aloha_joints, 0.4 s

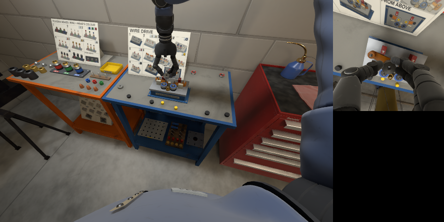R joints 121 21 -116 103 -71 24 -96, 754 -51 128, 1 -2 -100, -10 -100 2, 24, tips 0 -25 175, 15 15 177, -15 28 178. Torso joints 606. Base. Camera 133 -9 536, 63 -4 -77, -7 -100 0
[2.117, 0.374, -2.026, 1.795, -1.245, 0.416, -1.673, 0.16, 0.000, -0.025, 0.175, 0.015, 0.015, 0.177, -0.015, 0.028, 0.178, 0.606, 0.000, 0.000, 0.000]

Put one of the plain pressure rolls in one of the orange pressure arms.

[2.105, 0.376, -2.024, 1.800, -1.235, 0.404, -1.668, 0.06, 0.000, -0.014, 0.171, 0.015, 0.008, 0.175, -0.015, 0.016, 0.174, 0.606, 0.000, 0.000, 0.000]
